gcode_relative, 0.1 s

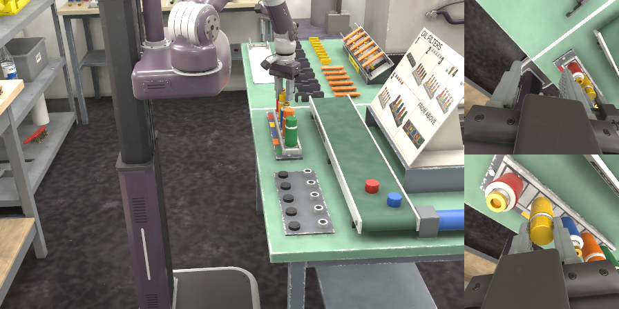R 336 193 977, -1 -1 -100, 75 -66 0, 33. L 321 410 1111, 1 1 -100, 64 -77 0, 57. Base. Camera 112 -1519 1683, 2 88 -47, 100 -4 -4

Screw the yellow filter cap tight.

T1 G91 G1 X0.1 Y0.0 Z0.0 A-0.2 B0.1 C-12.4 S0.0
